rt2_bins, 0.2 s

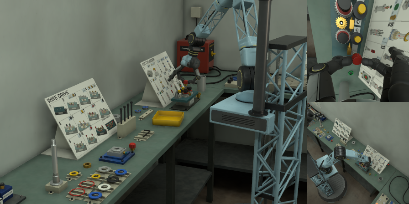R 616 -277 120, 22 8 -97, 92 31 24, 23, tips 0 -27 158, 30 96 176, 0 20 158, -30 96 176. Base. Camera -812 2098 809, 55 -78 -28, -82 -57 -1

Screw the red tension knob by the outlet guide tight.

0 129 127 128 127 127 75 241 128 128 128 128 126 129 128 128 128 128 127 128 128 128 128
